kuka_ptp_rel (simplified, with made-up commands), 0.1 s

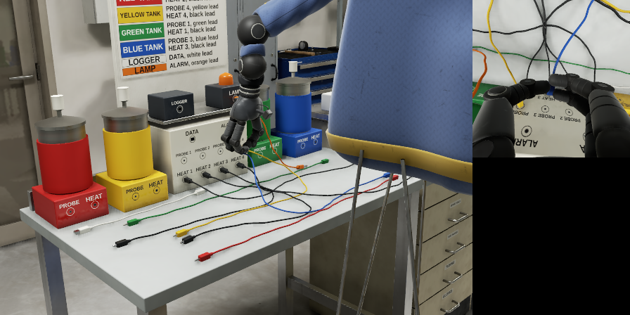R joints 98 48 -124 109 -58 -15 62, 742 -335 124, 20 -4 -98, 8 100 -3, 0, tips 0 -13 159, 15 5 157, -15 14 162. Torso joints 846. Base. Camera -270 896 575, 62 -73 -28, -77 -64 -3

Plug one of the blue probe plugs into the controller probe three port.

PTP_REL {A1 0.08, A2 -0.69, A3 -0.61, A4 -1.51, A5 0.84, A6 0.74, A7 -0.68}
GRIP(0.0)
SET_torso({t1 -1.2})
